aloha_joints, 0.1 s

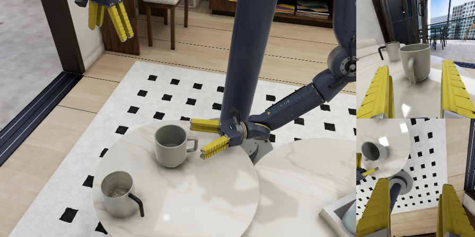R joints 71 35 -84 104 109 -108 91, 558 -161 904, 0 0 -100, 20 -98 0, 110. L joints 6 27 -60 63 31 54 153, 477 159 603, 87 -49 -1, -49 -87 0, 110. Camera 974 606 1325, -50 -53 -68, -74 68 1
[0.100, 0.470, -1.046, 1.092, 0.535, 0.943, 2.669, 1.00, 1.247, 0.618, -1.465, 1.822, 1.900, -1.888, 1.591, 1.00]

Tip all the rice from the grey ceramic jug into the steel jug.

[0.059, 0.516, -1.030, 1.174, 0.548, 0.936, 2.644, 1.00, 1.247, 0.618, -1.465, 1.822, 1.900, -1.888, 1.591, 1.00]
